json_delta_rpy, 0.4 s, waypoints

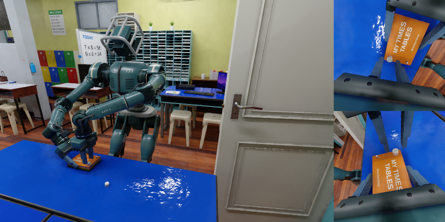R 511 -14 24, -3 77 -64, 100 4 0, 90. L 538 49 60, 0 0 -100, -100 -5 0, 32. Base. Camera 1062 596 540, -90 -28 -33, -30 95 1

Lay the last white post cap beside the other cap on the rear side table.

{"right": {"position": {"x": -0.1, "y": 0.0, "z": 0.2}, "grip": 0.72}, "left": {"position": {"x": -1.1, "y": -0.4, "z": -19.3}, "rotation": {"roll": 0.5, "pitch": 0.0, "yaw": -0.5}}}
